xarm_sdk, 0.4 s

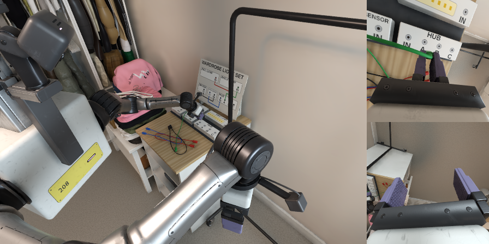R 603 13 496, 0 0 -100, 0 -100 0, 94. L 236 706 142, 26 39 -88, 92 -38 10, 12. Base. Camera 639 -239 937, -38 68 -63, 91 40 -12
right.set_servo_cartesian([603.1, 12.6, 496.2, 180.0, 0.0, 0.0])
right.set_gripper_position(850)
left.set_servo_cartesian([235.9, 705.6, 141.6, 173.7, -27.3, 70.6])
left.set_gripper_position(106)
base.move(0.0, 0.0, 0.0)

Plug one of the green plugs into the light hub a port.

left.set_servo_cartesian([243.5, 720.9, 104.4, 179.6, -34.1, 62.0])
left.set_gripper_position(0)
base.move(0.1, 0.0, 0.0)
